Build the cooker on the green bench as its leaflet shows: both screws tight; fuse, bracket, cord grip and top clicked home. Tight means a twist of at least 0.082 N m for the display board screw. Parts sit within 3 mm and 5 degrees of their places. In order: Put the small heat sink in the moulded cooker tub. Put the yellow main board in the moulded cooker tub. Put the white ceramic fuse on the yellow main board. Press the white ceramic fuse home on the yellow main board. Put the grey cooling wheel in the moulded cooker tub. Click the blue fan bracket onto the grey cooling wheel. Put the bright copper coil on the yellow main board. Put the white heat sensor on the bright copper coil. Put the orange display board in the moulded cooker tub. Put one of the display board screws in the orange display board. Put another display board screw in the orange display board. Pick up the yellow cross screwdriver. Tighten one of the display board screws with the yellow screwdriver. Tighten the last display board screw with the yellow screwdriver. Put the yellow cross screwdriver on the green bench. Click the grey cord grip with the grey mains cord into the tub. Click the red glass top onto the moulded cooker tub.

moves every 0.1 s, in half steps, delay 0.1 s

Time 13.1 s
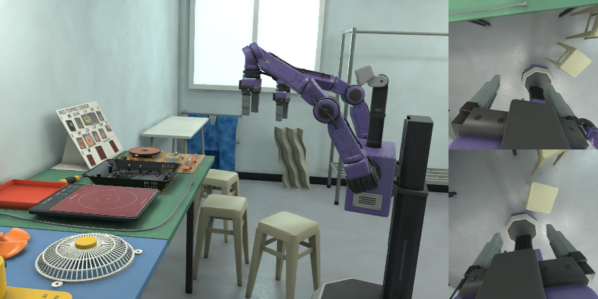C512 R568567734501600499535501594094e649534735 L525549639500600500537500593094e595540623

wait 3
Re503492501 Le509486499
Le515478498
Re506478499 L500500500e517470497
Re506476499 Le520470497
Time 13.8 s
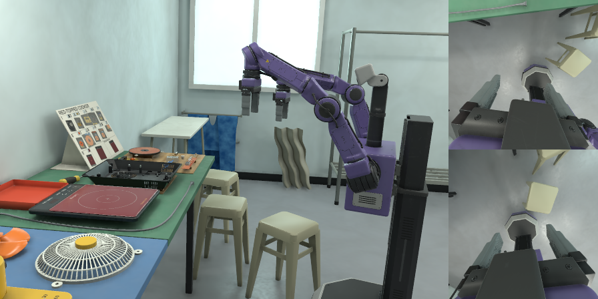C512 R568567734501600499535501594094e650533735 L525549640500600500537500593094e596538623

R500502500e507474500 Le520466497
Re507470500 Le521462496
Re507466500 Le521456496
Re507462500 Le522454498
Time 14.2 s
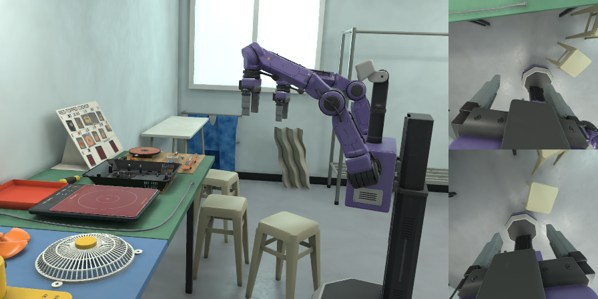C512 R568568734501600499535501594094e651529735 L525549640500600500537500593094e599532622

Re507458500 Le522450498
Re506456499 Le522448498
Re506452499 Le521446499
Re504452500 Le518446498
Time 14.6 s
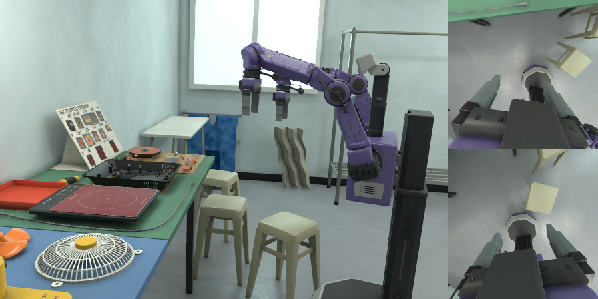C512 R568568734501600499535501594094e652521735 L525549640500600500537500593094e603523622

Re503450501 Le518446498
Re503450501 Le515446498
Re502450499 Le513446499
Re500450500 L500500500e512446500
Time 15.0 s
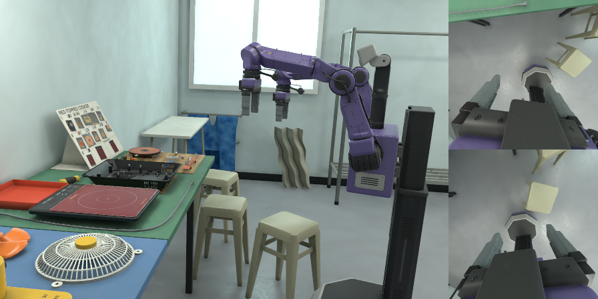C512 R568568734501600499535501594094e652512735 L525549640500600500537500593094e606513622

Re497450499 Le510446501
Re497450499 Le508446502
Re494450499 Le507448500
Re494452499 Le506448501
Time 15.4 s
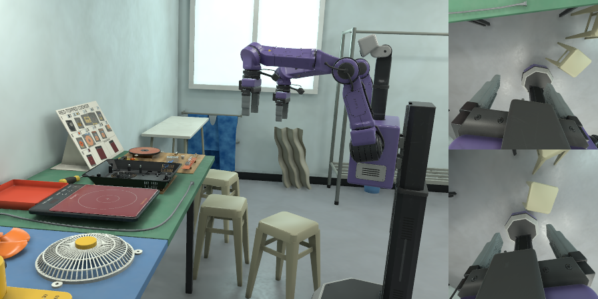C512 R568568734501600499535501594094e652503735 L525550639500600500537500593094e608503622

Re493452500 Le504448500
Re493452500 Le503448501
Re490452499 Le501448502
Re490454499 Le499450503
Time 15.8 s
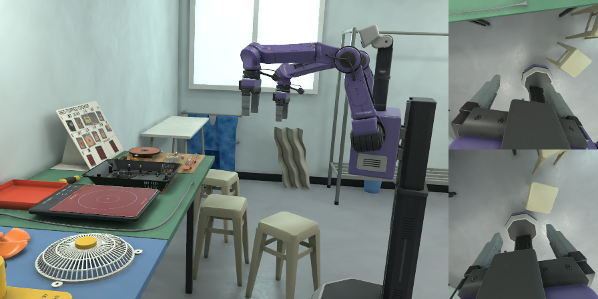C512 R568568734501600499535501594094e650495734 L525550639500600500537500593094e608494622

Re488454500 Le499452503
Re488456500 Le498452504
Re487456498 Le497452502
Re486456500 Le495452503
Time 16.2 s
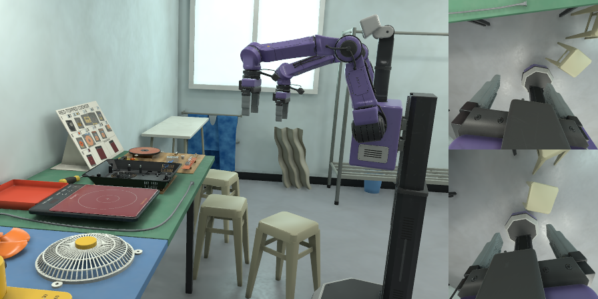C512 R568568734501600499535501594094e648486734 L525550640500600500537500593094e608485623

R500498500e486458500 Le495454503
Re488464500 Le495460503
Re490470499 L500498500e495468503
R502498499e493476500 Le497474502
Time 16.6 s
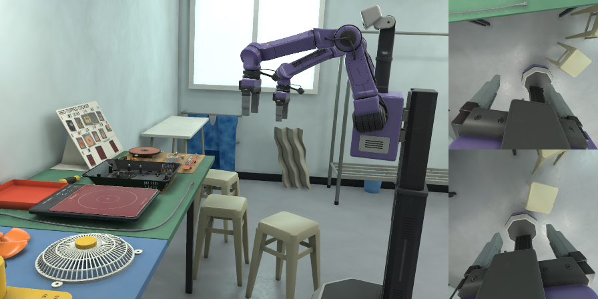C512 R568568734501600499535501594094e645479734 L525550640500600500537500593094e607477623

Re493480500 Le497478502
Re493484500 Le497482499
R500498500
Re496490500 Le498488501
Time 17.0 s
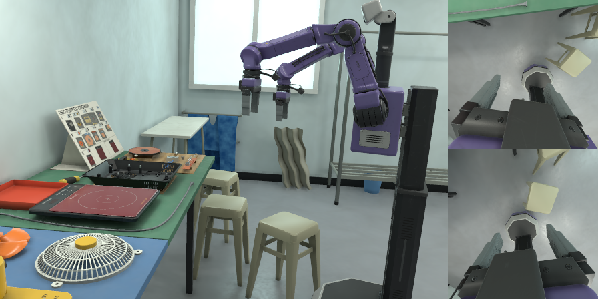C512 R568568734501600499535501594094e644475734 L525549639500600500537500593094e606473624

hold
hold
hold
hold
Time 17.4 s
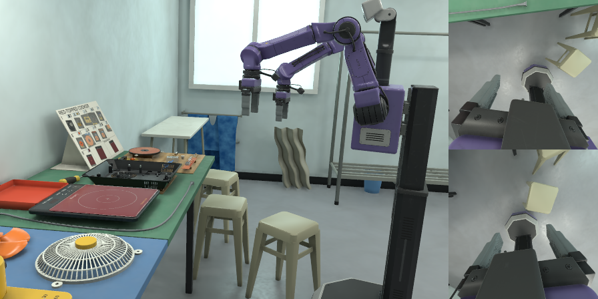C512 R568568734501600499535501594094e643474734 L525550640500600500537500593094e605471624

B501500503
B506500516
L500498500 B512500533
L498500497 B516501546
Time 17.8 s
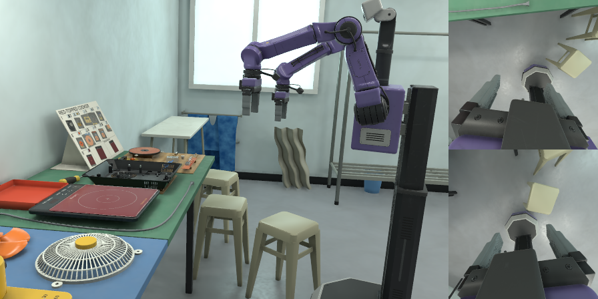C512 R565567732500600499532501595094e641474734 L525549636499600500534501594094e605471623

R493502497 B516501547
B513500536
B507500517
R508496505 L506496506 B502500505
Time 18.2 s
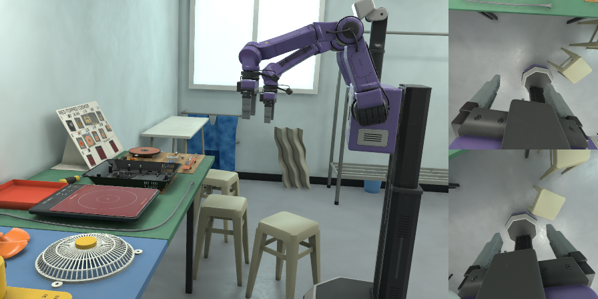C512 R551568720501600499521500598094e627474732 L523550620500600500523500597094e606471617

B500500501
B501500503
B502500505
B503500508
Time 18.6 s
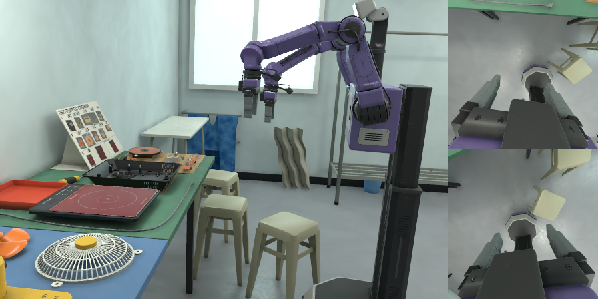C512 R552567720501600499520501598094e626474732 L524549620500600500522500598094e606471617

B503500509
B504500511
B504500512
B505500513
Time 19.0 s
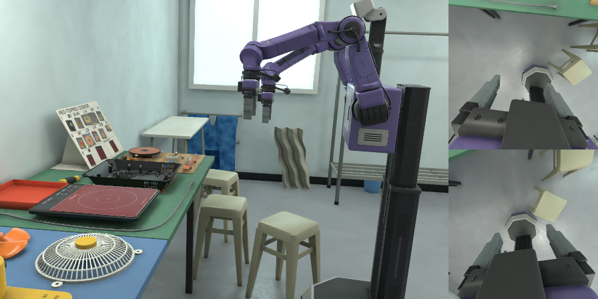C512 R549567717501600499517501599094e623474731 L524549616500600500519500598094e606471615

B505500514
B505500515
B506500516
B506500517
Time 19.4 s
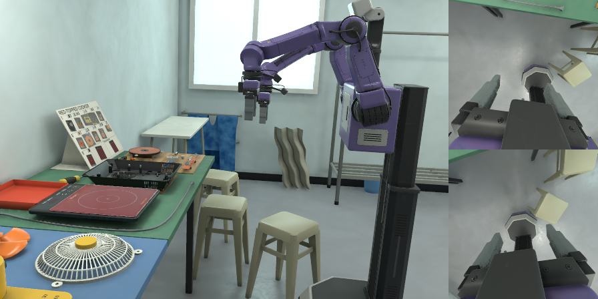C512 R544567712501600499513501599094e618474730 L524549610500600500515500599094e606471613

B506500517
B506500517
B507500518
B507500518
